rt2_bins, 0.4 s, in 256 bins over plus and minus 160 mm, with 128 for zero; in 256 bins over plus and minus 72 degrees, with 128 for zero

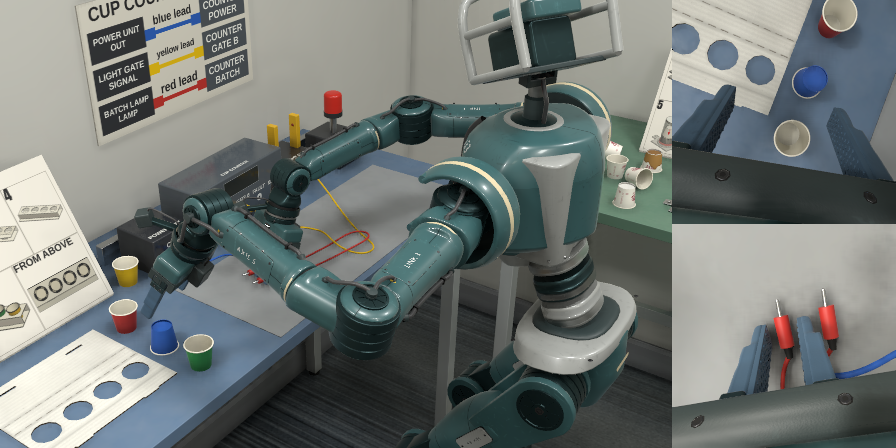R 464 231 15, 11 31 -94, 94 -33 0, 24. L 416 535 153, 49 8 -87, 16 -99 0, 80. Base. Camera -502 1324 940, 51 -71 -49, -82 -58 -2

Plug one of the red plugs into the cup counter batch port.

0 128 128 128 128 128 128 252 128 128 128 128 128 128 69 128 128 128
